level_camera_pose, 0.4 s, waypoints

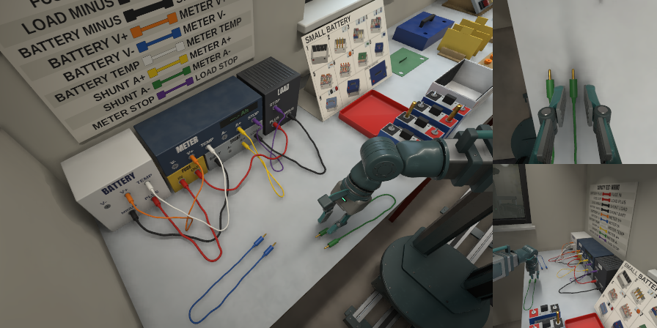R 173 650 291, -32 93 -19, -51 0 86, 23. Base. Camera 700, -5 80 60, 100 6 0
R543662323468593481449500586023 B500500500

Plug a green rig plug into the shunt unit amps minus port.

R544671323468593482451500587023
